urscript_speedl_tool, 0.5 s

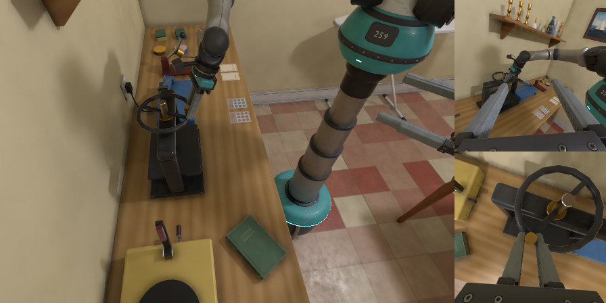R -114 525 555, -38 91 -16, -37 1 93, 18. L 301 277 331, -73 7 68, 62 -35 70, 80. Camera 1635, 1 79 61, 100 -1 0

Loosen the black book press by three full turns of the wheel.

speedl(in_tool([-0.012, 0.025, -0.005, 0.00, -0.01, -0.01]), a=5) # right
rq_move(209) # right
speedl(in_tool([-0.002, 0.000, 0.001, 0.00, 0.00, 0.00]), a=5) # left
rq_move(0) # left
